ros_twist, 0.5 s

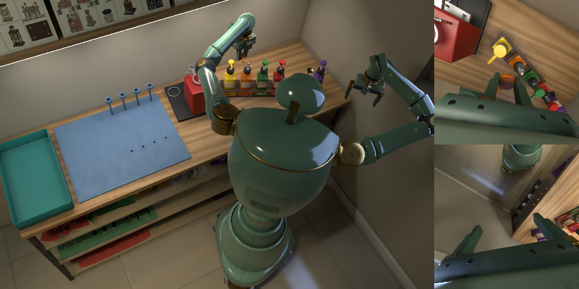R 397 -261 1186, 0 0 -100, 0 100 0, 110. L 571 311 1084, 0 1 -100, 81 -58 -1, 30. Base. Camera -843 23 2451, 53 14 -83, 32 -95 4

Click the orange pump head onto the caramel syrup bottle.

right_twist: {linear: {x: 0.001, y: 0.000, z: 0.000}, angular: {x: 0.00, y: 0.00, z: 0.00}}
right_gripper: {position: 0.110}
left_twist: {linear: {x: 0.050, y: -0.069, z: -0.059}, angular: {x: 0.00, y: -0.01, z: -0.16}}
left_gripper: {position: 0.000}
cmd_vel: {linear: {x: 0.000, y: 0.000}, angular: {z: 0.000}}
